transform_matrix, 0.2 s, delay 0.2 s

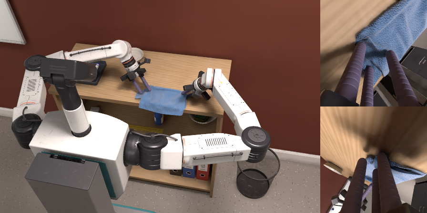R 608 -266 406, 29 54 -79, -37 -69 -61, 24. L 600 -56 401, -18 -47 -86, -38 -78 50, 44. Camera -610 -492 1731, 63 19 -75, 23 -97 -6
right matrix: 0.882 -0.374 0.286 0.608 -0.471 -0.694 0.544 -0.266 -0.005 -0.615 -0.789 0.406; gripper: 0.024
left matrix: 0.909 -0.375 -0.180 0.600 -0.415 -0.780 -0.469 -0.056 0.036 0.501 -0.865 0.401; gripper: 0.044

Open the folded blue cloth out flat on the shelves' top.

left matrix: 0.932 -0.325 -0.159 0.606 -0.361 -0.800 -0.479 -0.059 0.028 0.504 -0.863 0.400; gripper: 0.053
